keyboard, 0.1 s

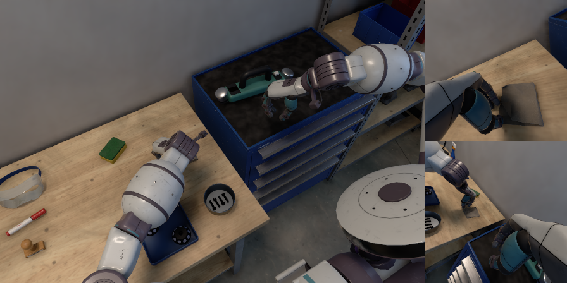R 191 813 681, -1 100 0, -86 -1 51, 20, tips 22 38 153, 30 78 154, 6 78 154. L -194 1006 618, 1 100 0, 78 -1 -62, 25, tips 22 -36 153, 29 -80 154, 6 -81 154. Camera 1032, -3 82 57, 100 3 0

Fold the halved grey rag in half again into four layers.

R> x1 L> d1 f2 w1
